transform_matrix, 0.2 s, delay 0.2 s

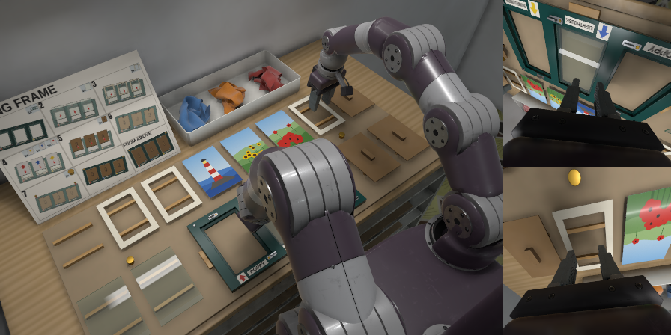R 596 -306 66, 13 0 -99, -1 100 0, 42. L 368 58 79, 31 -32 -89, -2 94 -34, 30. Base. Camera -20 348 849, 53 -35 -78, -57 -82 -2
right matrix: -0.992 -0.015 0.129 0.596 -0.014 1.000 0.002 -0.306 -0.129 0.000 -0.992 0.066; gripper: 0.042
left matrix: -0.950 -0.018 0.312 0.368 -0.123 0.940 -0.320 0.058 -0.288 -0.342 -0.895 0.079; gripper: 0.030
base: 0.000 0.000 0.000

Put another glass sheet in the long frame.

right matrix: -0.991 -0.015 0.129 0.596 -0.015 1.000 0.001 -0.306 -0.129 -0.001 -0.992 0.066
left matrix: -0.952 -0.020 0.304 0.369 -0.119 0.943 -0.312 0.063 -0.280 -0.333 -0.900 0.083
